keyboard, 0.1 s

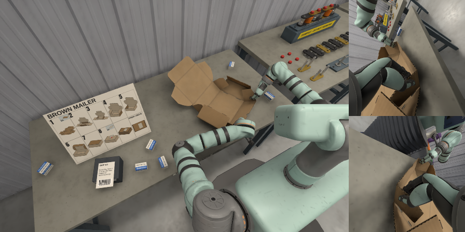R 458 837 698, -28 94 20, -57 0 -82, 0, tips 16 32 104, 20 43 104, 7 41 105. L 309 834 489, -28 94 21, -58 1 -82, 0, tips 15 -31 104, 18 -42 105, 6 -40 105. Base. Camera 896, -1 83 56, 100 2 0

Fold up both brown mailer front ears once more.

R> a6 s13 e2 L> a13 s7 e2
